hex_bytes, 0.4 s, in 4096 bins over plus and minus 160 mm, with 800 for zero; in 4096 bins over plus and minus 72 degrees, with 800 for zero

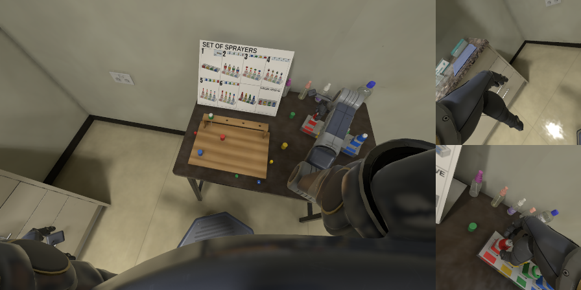R 455 641 501, 0 100 -1, 46 0 89, 33, tips 15 23 124, 24 70 126, 6 71 126, -10 40 65, -21 38 58. L -452 579 -13, 0 100 0, 79 0 -61, 96, tips 15 12 123, 21 -106 124, 4 -106 125, -13 -107 122, -28 -104 102. Base. Camera 743, 0 88 47, 100 0 0

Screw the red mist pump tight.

7F2802805807801391AF280583A8008007C28018007BC8018008008007FA81081A800800800800800800000800800800800800800800800800800800800800800800800800800
